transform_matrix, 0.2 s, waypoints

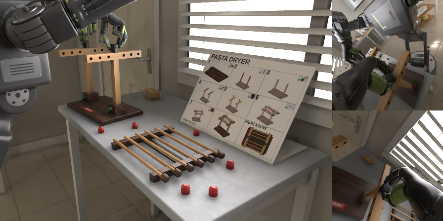R 395 -76 296, 0 1 -100, 98 -22 0, 25, tips 15 27 124, 24 67 125, 5 67 124, -10 43 56, -22 42 51. L 424 151 297, 0 -1 -100, 68 73 -1, 25, tips 15 -27 124, 24 -67 126, 5 -67 125, -10 -43 56, -22 -42 51. Base. Camera -296 -926 401, 72 61 -33, 65 -76 0
right matrix: 0.216 0.976 0.004 0.395 0.976 -0.217 0.013 -0.076 0.013 0.002 -1.000 0.296; gripper: 0.025; thumb: 0.015 0.027 0.124; index: 0.024 0.067 0.125; middle: 0.005 0.067 0.124; ring: -0.010 0.043 0.056; little: -0.022 0.042 0.051
left matrix: -0.729 0.684 -0.005 0.424 0.684 0.729 -0.014 0.151 -0.006 -0.013 -1.000 0.297; gripper: 0.025; thumb: 0.015 -0.027 0.124; index: 0.024 -0.067 0.126; middle: 0.005 -0.067 0.125; ring: -0.010 -0.043 0.056; little: -0.022 -0.042 0.051
base: 0.000 0.000 0.000

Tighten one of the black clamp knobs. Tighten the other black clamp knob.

right matrix: 0.245 0.969 0.005 0.394 0.969 -0.245 0.004 -0.076 0.005 0.004 -1.000 0.298; gripper: 0.010; thumb: 0.019 0.051 0.116; index: 0.021 0.054 0.121; middle: 0.005 0.057 0.120; ring: -0.011 0.042 0.056; little: -0.022 0.042 0.050
left matrix: -0.712 0.702 -0.006 0.423 0.702 0.712 -0.012 0.151 -0.004 -0.012 -1.000 0.297; gripper: 0.010; thumb: 0.016 -0.050 0.116; index: 0.022 -0.054 0.121; middle: 0.005 -0.057 0.121; ring: -0.011 -0.042 0.056
